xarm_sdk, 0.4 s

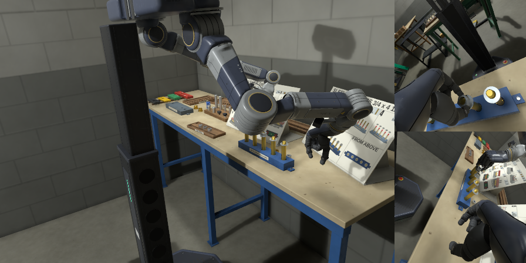R 376 -406 143, 0 0 -100, 14 99 0, 23, tips 16 20 124, 15 73 125, 7 43 74, -10 41 66, -22 39 60. L 439 -9 124, 0 0 -100, 98 22 0, 10, tips 15 -29 124, 15 -63 125, 6 -45 63, -10 -43 56, -22 -42 51. Base. Camera -357 -979 595, 43 83 -35, 87 -48 -8
right.set_servo_cartesian([375.8, -406.0, 143.3, -179.7, 0.1, 172.0])
right.set_gripper_position(206)
right.move_thumb(15.5, 19.9, 124.1)
right.move_index(15.2, 73.0, 125.3)
right.move_middle(6.6, 43.4, 73.7)
right.move_ring(-10.1, 40.6, 66.0)
right.move_little(-21.5, 38.9, 59.6)
left.set_servo_cartesian([439.4, -8.6, 123.6, 180.0, 0.2, 102.5])
left.set_gripper_position(85)
left.move_thumb(15.0, -29.1, 124.1)
left.move_index(15.4, -62.6, 125.2)
left.move_middle(6.3, -44.8, 62.9)
left.move_ring(-10.0, -43.2, 55.6)
left.move_little(-22.0, -42.1, 50.5)
base.move(0.0, 0.0, 0.0)

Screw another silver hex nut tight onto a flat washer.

right.set_servo_cartesian([376.1, -406.1, 143.0, -179.7, 0.1, 172.0])
right.set_gripper_position(205)
right.move_thumb(15.6, 19.9, 124.1)
right.move_index(15.4, 72.9, 125.3)
right.move_middle(6.6, 43.5, 73.9)
right.move_ring(-10.1, 40.7, 65.9)
right.move_little(-21.3, 38.9, 59.7)
left.set_servo_cartesian([438.8, -8.6, 123.2, 180.1, -0.1, 99.7])
left.set_gripper_position(129)
left.move_thumb(15.1, -25.1, 124.2)
left.move_index(15.6, -66.4, 125.4)
left.move_middle(6.2, -44.9, 62.8)
left.move_ring(-10.1, -43.4, 55.5)
left.move_little(-21.6, -42.1, 50.5)
base.move(-0.1, 0.2, 0.0)
